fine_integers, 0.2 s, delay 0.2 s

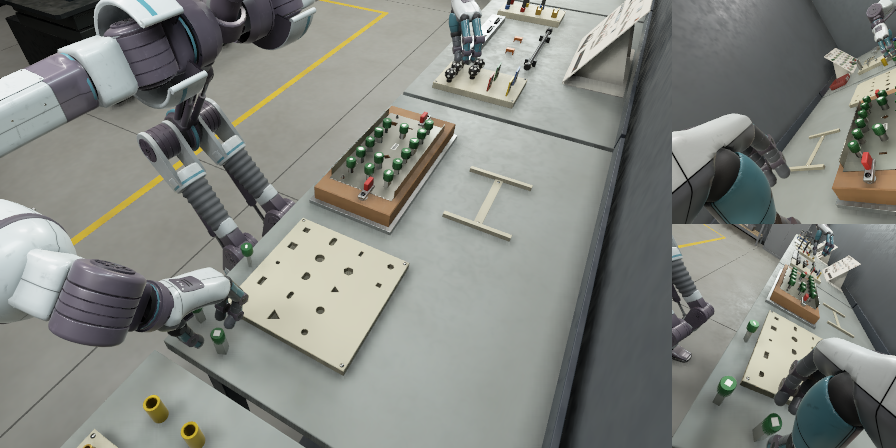R 528 -505 931, 0 0 -100, 10 99 0, 35, tips 22 30 153, 33 86 154, 9 86 155. L 523 484 1029, 29 -29 -91, -64 65 -41, 50, tips 21 -23 154, 30 -93 154, 6 -93 154. Base. Camera 925 -699 1567, -41 57 -71, 82 58 0
52811,-50503,93057,1615,31366,26,3486,2158,3044,15307,3335,8552,15445,884,8588,15451,52252,48443,102858,-11081,27030,-5765,4973,2061,-2320,15353,3012,-9323,15436,610,-9343,15416,0,0,0

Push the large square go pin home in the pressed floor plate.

52619,-50101,92343,1609,31363,4,3341,2146,3056,15306,3335,8452,15445,884,8388,15451,52260,48426,102861,-11082,27030,-5762,4940,2078,-2313,15350,3009,-9326,15433,613,-9346,15411,-6,11,-1
